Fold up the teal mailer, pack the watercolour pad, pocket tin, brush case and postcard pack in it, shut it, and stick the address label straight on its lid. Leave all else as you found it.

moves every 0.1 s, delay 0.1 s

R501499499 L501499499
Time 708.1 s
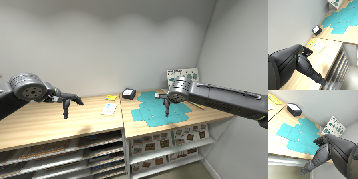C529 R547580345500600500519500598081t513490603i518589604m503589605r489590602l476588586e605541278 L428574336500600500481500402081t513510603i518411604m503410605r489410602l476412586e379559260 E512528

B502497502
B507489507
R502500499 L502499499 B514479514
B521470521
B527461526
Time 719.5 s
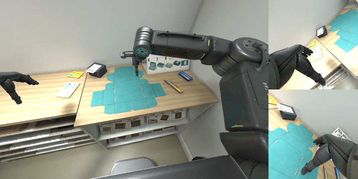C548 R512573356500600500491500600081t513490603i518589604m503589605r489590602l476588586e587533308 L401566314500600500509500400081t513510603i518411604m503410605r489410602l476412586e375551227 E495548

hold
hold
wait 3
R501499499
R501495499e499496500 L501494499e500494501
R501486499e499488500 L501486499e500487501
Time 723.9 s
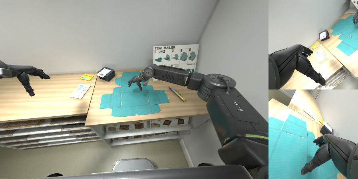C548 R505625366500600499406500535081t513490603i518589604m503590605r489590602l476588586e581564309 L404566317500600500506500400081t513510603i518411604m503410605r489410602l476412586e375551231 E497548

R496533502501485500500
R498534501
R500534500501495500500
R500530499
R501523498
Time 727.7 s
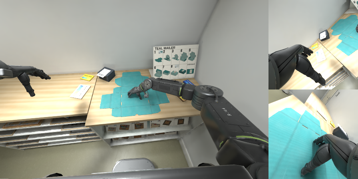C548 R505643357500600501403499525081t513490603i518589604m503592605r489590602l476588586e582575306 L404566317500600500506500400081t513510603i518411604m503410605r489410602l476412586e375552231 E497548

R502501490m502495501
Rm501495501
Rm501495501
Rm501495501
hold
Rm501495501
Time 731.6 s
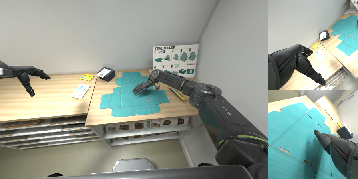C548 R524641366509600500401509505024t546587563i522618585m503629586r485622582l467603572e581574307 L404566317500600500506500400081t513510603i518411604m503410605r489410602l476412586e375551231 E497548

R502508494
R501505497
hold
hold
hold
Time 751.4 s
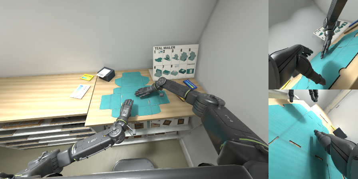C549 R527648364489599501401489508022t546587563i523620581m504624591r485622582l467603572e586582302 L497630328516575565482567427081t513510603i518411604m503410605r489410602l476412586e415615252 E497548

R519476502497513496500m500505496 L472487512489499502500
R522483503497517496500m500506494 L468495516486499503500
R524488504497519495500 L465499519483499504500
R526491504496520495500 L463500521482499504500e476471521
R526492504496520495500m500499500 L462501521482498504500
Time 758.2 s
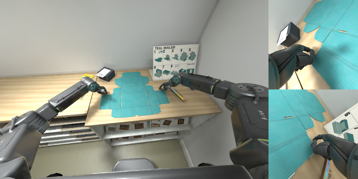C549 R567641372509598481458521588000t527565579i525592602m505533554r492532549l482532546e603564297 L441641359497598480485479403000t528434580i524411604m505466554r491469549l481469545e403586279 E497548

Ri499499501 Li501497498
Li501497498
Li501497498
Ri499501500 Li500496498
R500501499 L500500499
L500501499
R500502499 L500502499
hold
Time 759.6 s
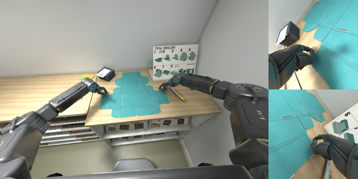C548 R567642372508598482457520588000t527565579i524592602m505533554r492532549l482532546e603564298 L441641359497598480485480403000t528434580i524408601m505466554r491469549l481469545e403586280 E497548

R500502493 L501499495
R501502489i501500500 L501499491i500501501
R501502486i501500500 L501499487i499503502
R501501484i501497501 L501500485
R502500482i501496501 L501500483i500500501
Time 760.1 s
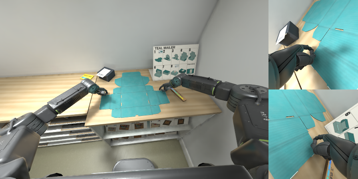C549 R568642369508598482458520588000t527565579i524597600m505533554r492532549l482532546e605564295 L441641356496598480485480403000t528434580i524409602m505466554r491469549l481469545e401587277 E497548

R502500482i501494502 L502500483
R502500483 L502500483
R502501485 L502500486
R501501488i500495502 L501500488
R501501491i500495502
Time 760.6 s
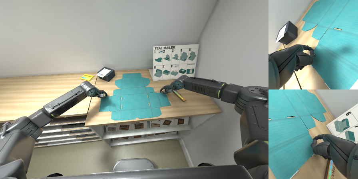C549 R568642363508598482458520588000t527565579i525594601m505533554r492532549l482532546e609563292 L442642350497598480485480403000t528434580i525407602m505466554r491469549l481469545e398587274 E497548

Li500502501
Ri500494502
hold
hold
R500501495i499494502 L501500495i499501500
R500501490 L501500491
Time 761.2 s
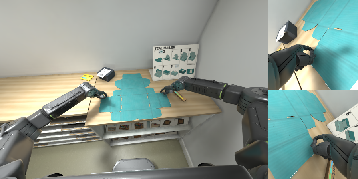C549 R568642362508598482458520588000t527565579i525593602m505533554r492532549l482532546e610562291 L442642349497598480485480403000t528434580i524407602m505466554r491469549l481469545e397587273 E497548

R501501484 L502500485i499502500
R502501479 L503500480i500503501e492497491
R502502476i500495502 L503500476
R503502475 L503499475i500503501
R502502475 L502499475
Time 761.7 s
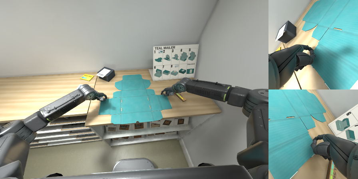C549 R569642356508598482458519588000t527565579i524591602m505533554r492532549l482532546e614562287 L443642343497598480485480403000t528434580i524407602m505466554r491469549l481469545e394586269 E497548

R503502474 L502500475i500502501
R502502474 L502500475
R502502473i500496502 L502500475
R502502473e509496488 L502500475i501502500
R502502473 L502500475
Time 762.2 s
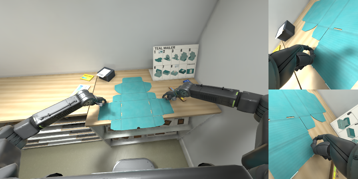C548 R570642346508598483458519589000t527565579i524593602m505533554r492532549l482532546e619561281 L444642332497598480485480403000t528434580i524408602m505466554r491469549l481469545e390585263 E497548

R502502473i500496501 L502500475
R502502474 L502499475i500502501
R502502477 L502499478i500500501
R502502481i501495501 L502499483
R501502487 L501499489
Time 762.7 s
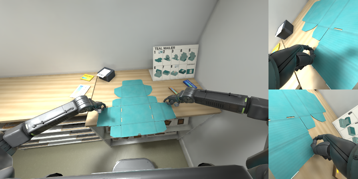C548 R571642337508598483458519589000t527565579i524593602m505533554r492532549l482532546e623560276 L445642323497598480485480403000t528434580i524408602m505466554r491469549l481469545e387584258 E497548

Ri500494502
Li500500499
hold
L500500499
hold
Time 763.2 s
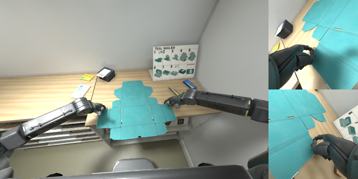C548 R571642336508598482458519588000t527565579i524593602m505533554r492532549l482532546e623560275 L445642322497598480485479403000t528434580i524408602m505466554r491469549l481469545e387584258 E497548

R501500497 L500497499
R501494498e499491503 L500491499e500491502
R501484498e499482503 L500481499e500482502
R500474499e499474502 L500473499e500474502
R499467499i500503499e500471501 L500468499e500471501
R499467498i500504498e500470501 L500468499e500470501
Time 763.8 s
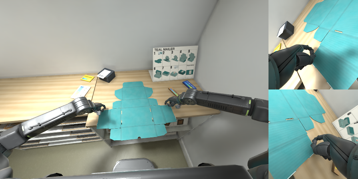C549 R571642336509598482458520588000t527565579i524587604m505533554r492532549l482532546e623558275 L445641322497598480485479403000t528434580i524408601m505466554r491469549l481469545e386582258 E497548

R500471499i500504498e499471502 L500472499e501472501
R500480499e498477503 L500480499e501478500
hold
Ri500501500
hold
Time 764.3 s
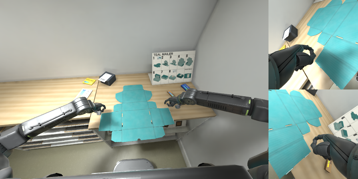C548 R571643336509598481458521588000t527565579i524592602m505533554r492532549l482532546e623560275 L445642322497598480485479403000t528434580i524408601m505466554r491469549l481469545e387583258 E497548

hold
R495499499500498501500 L502500493502501499500
R490501498501496501500 L505502485505502499500
R483502497502493502500 L510505475508504498500
R479503496502490502500 L515506466511505497500
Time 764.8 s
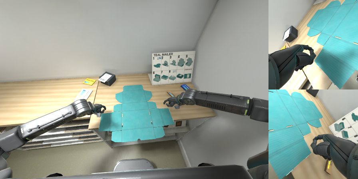C549 R568643335508598482454520587000t527565579i524592602m505533554r492532549l482532546e622560276 L446642319497599484483484403000t528434580i525408601m505466554r491469549l481469545e385583255 E497548

R475504496503489502500 L518506462512506496500
R474504496503488502500 L519506460513507496500
R473504496503488503500 L520506460513507496500
R474504495502488503500 L520507459513507496500
R474504495502488503500 L520507458513507496500
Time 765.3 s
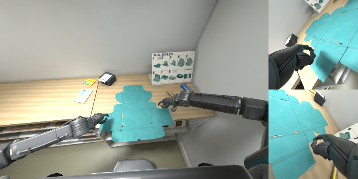C548 R558645334508599487440515579000t527565579i524592602m505533554r492532549l482532546e620562280 L454645304501600502474502403000t528434580i525408601m505466554r491469549l481469545e383584244 E497548

R474504496503488503500 L520507458513507496500
R473504496503488503500 L520506459513507496500
R473504496503488503500 L520507460513507495500
R473505496503488503500 L521508462513506495500e503509477
R474505496503488503500 L522511465514506495500
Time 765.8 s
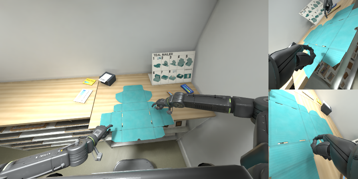C548 R546647333506600492426509567000t527565579i524592602m505533554r492532549l482532546e616565284 L463649288508597521465523409000t528434580i525408601m505466554r491469549l481469545e383587234 E497548

R473505496503488503500 L525515469514506494500
R473506496502488503500e486503516 L528518472514506494500
R473506496502488503500 L530520474513506494500
R473505497503488503500 L531521475513505494500
R474505497503487502500 L532521476513505493500
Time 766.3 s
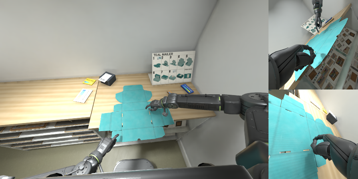C548 R536649332503600496417505555000t527565579i524592602m505533554r492532549l482532546e611566290 L474655279517592536462540417000t528434580i525408601m505466554r491469549l481469545e389596225 E497548

R474505497503488503500 L532520476513505493500
R475505496502488503500 L531521478512505494500e524524489
R478506496502490502500 L529523481511505495500
R485506497502493501500 L527527488508504496500
R491507498 L525532494
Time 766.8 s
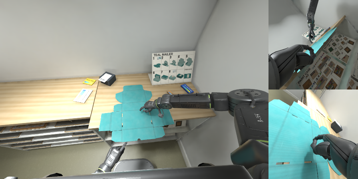C548 R527652331500600499409501541000t527565579i524592602m505533554r492532549l482532546e605568295 L486664271527583549461556427000t528434580i525408601m505466554r491469549l481469545e399606221 E497548

R496508498 L523535499
R499508499 L521536502
R500508499 L516528512
R500508499 L510519522
R500507499 L504510526
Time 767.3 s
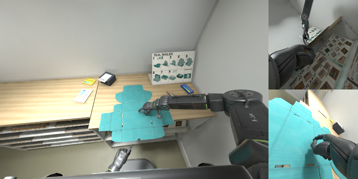C548 R526656331500600500408500540000t527565579i524592602m505533554r492532549l482532546e603570296 L494677276528581551460558429000t528434580i525408601m505466554r491469549l481469545e409615223 E497548

R500506500 L500505524
L499502515
L499501508
hold
hold
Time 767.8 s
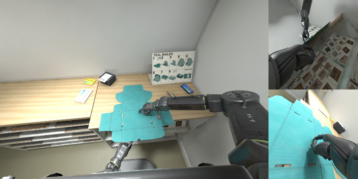C548 R526657331500600500409500540000t527565579i524592602m505533554r492532549l482532546e603571296 L494678281528582550460558429000t528434580i525408601m505466554r491469549l481469545e410616226 E497548

hold
R500502499
R500503499
R500504499
R500504499
R500505499
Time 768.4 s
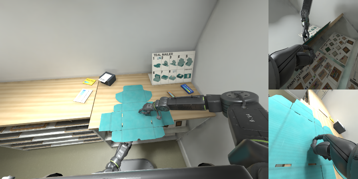C548 R526658331500600500409500540000t527565579i524592602m505533554r492532549l482532546e602572296 L494678281528582550460558429000t528434580i525408601m505466554r491469549l481469545e410616226 E497548

R500505499
hold
R500503499
hold
Ri500499501
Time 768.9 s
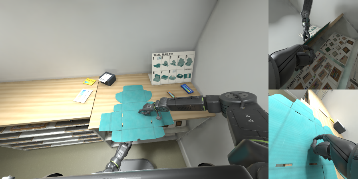C548 R526659332499600500409499540000t527565579i524593601m505533554r492532549l482532546e602573296 L494678281528582550460558429000t528434580i525408601m505466554r491469549l481469545e410616226 E497548

hold
Ri500498501
L500498500
L500495500
L499492500
L499488500
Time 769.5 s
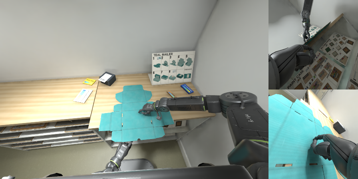C548 R526659332499600500409499540000t527565579i524593602m505533554r492532549l482532546e602573296 L494677281528582550460557428000t528434580i525408601m505466554r491469549l481469545e410616226 E497548

L499484500
Ri500498501 L500482500
L500481500i499501501
L500481500
Ri500497501 L500481501i499500500
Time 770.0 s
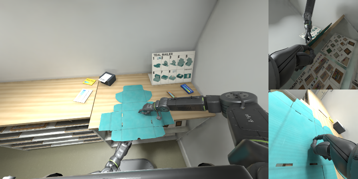C548 R526659332498600501409498540000t527565579i524593602m505533554r492532549l482532546e602572296 L494670282528582550460557428000t528434580i524410603m505466554r491469549l481469545e407614225 E497548

L499481501i500497499
R499504499499500498500 L499481502
L499481503
Ri501496502 L500482505i500497499
R500505499 L499482506i501497499
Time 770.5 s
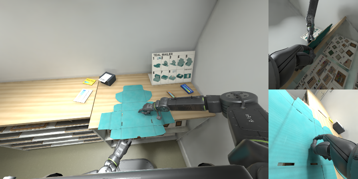C548 R526658332497600501409497541000t527565579i524593601m505533554r492532549l482532546e602572296 L494663283528582550460557429000t528434580i524409602m505466554r491469549l481469545e405612225 E497548

Ri501495502 L499483508
Ri501496501 L498484511
L498486513i500497499
Ri502494502 L498487514i499496498
L498488515e497498511
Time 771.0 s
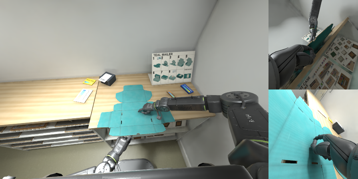C548 R526658332497600501409497541000t527565579i523596600m505533554r492532549l482532546e602572296 L493657287528582550460558429000t528434580i525407602m505466554r491469549l481469545e403611226 E497548

R500506498 L498489515i499496498
Ri502491503 L498492516i499498499
Ri503490504 L498493518l501499501
Ri503487505 L498496519
Ri503485506 L499497520i500501500
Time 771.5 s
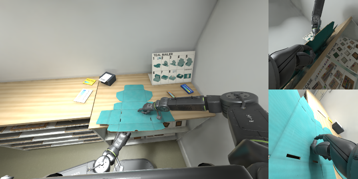C548 R526658333497600501409497542000t527565579i522600598m505533554r492532549l482532546e603572296 L493654293528581551461558429000t528434580i524405601m505466554r491469549l482468546e403610230 E497548

Ri503483506 L498499519
Ri504481507 L498500516i500502501
Ri504480507 L498500511i500501501
Ri504479507 L499500506
Ri504477507 Li500501500
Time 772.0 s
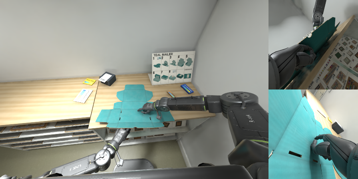C548 R526658333496600501409496542000t527565579i522600599m505533554r492532549l482532546e603572296 L492653298528581551461558429000t528434580i524408602m505466554r491469549l482468546e403611232 E497548

Ri504476507
Ri504475507
hold
Ri504474507
Ri504473507 L500500497
Ri504472507 L501500493r501499499
Ri504471507 L502501487i500499500
Ri503471506 L502501483
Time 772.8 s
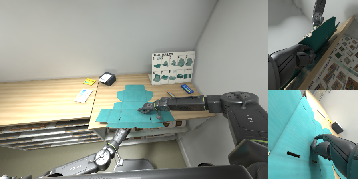C548 R525657333496600501409496542000t527565579i525596600m505533554r492532549l482532546e603572295 L492654296528581551461558429000t528434580i524408602m505466554r492468549l482468546e403611231 E497548

Ri502473506 L502503480
Ri501473505 L502504479e499499492
Ri500473505 L502507480r499501501
Ri499473505 L502509481
L502509484l500500499
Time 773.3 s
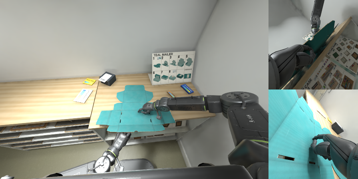C548 R525658332496600501409496542000t527565579i528592602m505533554r492532549l482532546e603572296 L493656288528581551461558429000t528434580i524409602m505466554r492468549l482468546e403611227 E497548

Ri497475504 L502508487
Ri496477504
Li500498499
Ri495478504
Ri495479504
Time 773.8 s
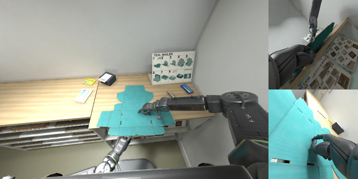C548 R525658332496600500409496541000t527565579i528589603m505533554r492532549l482532546e603572296 L494658285528582550460558429000t528434580i524409603m505466554r492469549l482468545e404611226 E497548

Li500497499
Ri495480503
R504505498 Li500497498
R504499498i495481503
R504490499
R503480500 Li500498499
R499478505499496497500i497490502
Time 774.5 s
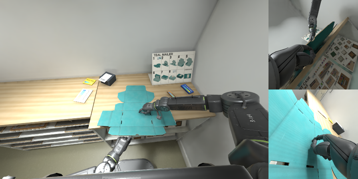C548 R526656332498600500409498541000t527565579i523578605m505533554r492532549l482532546e604570296 L494658285528582550460558429000t528434580i524407601m505466554r492469549l482468545e404611226 E497548

R492482515500490498500i499502500
R487491525500485499500i501515497
R483496531500483499500i502517497
R481498533500482500500i502513497
R480498532501481501500i501508498e470519513
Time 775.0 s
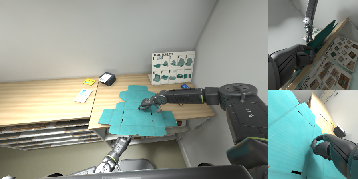C548 R522651341501600499403501524000t527565579i524589603m505533554r492532549l482532546e596568302 L494658285528582550460558429000t528434580i524406601m505466554r492469549l482468545e404611225 E497548

R481499531501480501500
R481499531501480501500 Li500500501
R482499528500482501500
R485499523500486501500
R490499515500490501500
